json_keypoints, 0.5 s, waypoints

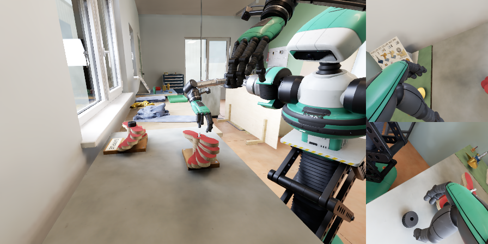R 345 -383 72, 0 1 -100, 7 100 1, 62, tips 16 8 125, 24 85 126, 6 86 125, -10 40 66, -22 39 59. L 524 -10 332, 0 0 -100, -100 0 0, 96, tips 15 12 123, 21 -106 124, 4 -106 125, -13 -107 122, -28 -104 102. Base. Camera 897 276 362, -52 -80 -29, -84 55 -2
{"right": {"points": [344.4, -384.4, 192.3, 341.9, -424.5, 72.0, 347.9, -342.3, 72.7], "thumb": [15.6, 8.0, 124.6], "index": [23.5, 85.3, 125.7], "middle": [6.1, 85.6, 125.4], "ring": [-9.7, 39.9, 65.9], "little": [-21.7, 39.1, 59.0]}, "left": {"points": [523.7, -10.0, 452.2, 465.7, -10.0, 332.2, 581.7, -10.0, 332.2], "thumb": [15.1, 12.0, 123.1], "index": [21.1, -105.7, 124.2], "middle": [4.0, -106.2, 125.3], "ring": [-12.5, -106.9, 121.5], "little": [-28.1, -104.4, 102.2]}, "base": [0.0, 0.0, 0.000]}

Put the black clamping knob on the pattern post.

{"right": {"points": [341.5, -387.8, 176.7, 340.4, -428.5, 56.6, 341.4, -346.3, 56.9], "thumb": [15.5, 8.2, 124.6], "index": [23.3, 85.2, 125.7], "middle": [6.1, 84.5, 125.3], "ring": [-9.8, 39.8, 65.9], "little": [-21.4, 39.2, 58.4]}, "left": {"points": [524.1, -9.7, 452.2, 466.1, -9.7, 332.2, 582.1, -9.7, 332.2]}}
